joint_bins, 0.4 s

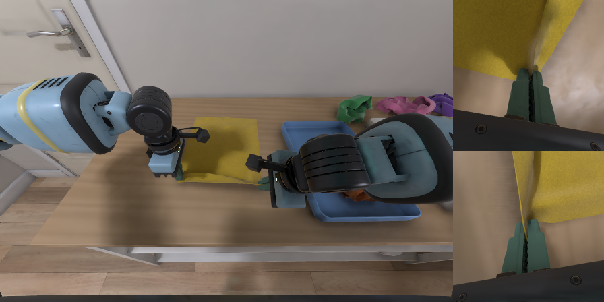R joints 126 43 -93 137 66 -76 5, 436 -98 786, 34 24 -91, 94 0 35, 2. L joints 132 37 -97 114 94 -85 -14, 472 134 782, -1 -1 -100, -100 0 1, 2. Torso joints 251. Base. Head 0 49. Camera 239 0 1149, 66 0 -75, 0 -100 0

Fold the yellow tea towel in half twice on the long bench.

125 128 125 134 117 126 134 36 126 129 126 135 120 130 135 32 128 128 128 128 128 128
